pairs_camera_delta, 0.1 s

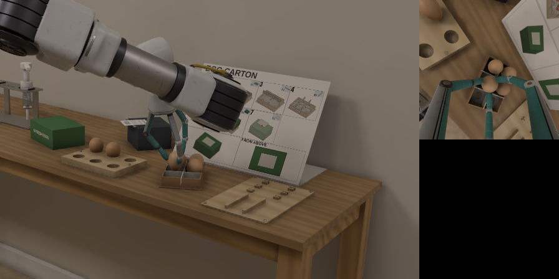R -92 44 1636, 14 85 51, 98 -6 -17, 34, tips 0 -21 199, 22 13 200, -20 12 200. Base. Camera 553, 5 -96 -27

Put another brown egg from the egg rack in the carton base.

position x=+0 y=+15 z=+6 rotation rx=+0.4 ry=+0.0 rz=+0.1 grip=-15 thumb thumb_x=+0 thumb_y=+9 thumb_z=-3 index index_x=-17 index_y=-7 index_z=-5 middle middle_x=+16 middle_y=-7 middle_z=-5
